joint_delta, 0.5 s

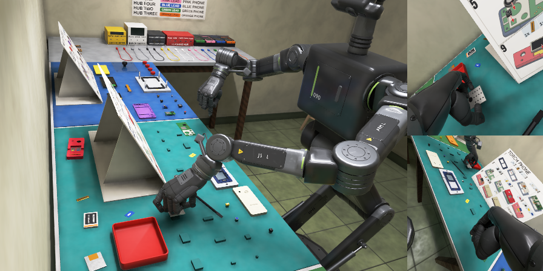R joints 4 63 5 132 70 -75 3, 359 -283 99, 0 1 -100, 82 57 0, 0, tips 21 44 80, 17 48 125, 6 43 75, -10 40 66, -22 39 60. L joints 77 28 -86 74 48 -59 56, 639 138 19, 0 0 -100, -100 1 0, 22, tips 17 -20 107, 17 -72 108, 6 -43 69, -10 -41 61, -21 -40 55. Torso joints 281. Base. Camera 908 789 634, -39 -79 -47, -92 39 12

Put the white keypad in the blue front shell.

R500500500500501500500500t500500501i499500500m500500500r500500501l500500500 L518515488539506482521485t500497499i501503499m500500500r500500500l500500500 B500500500
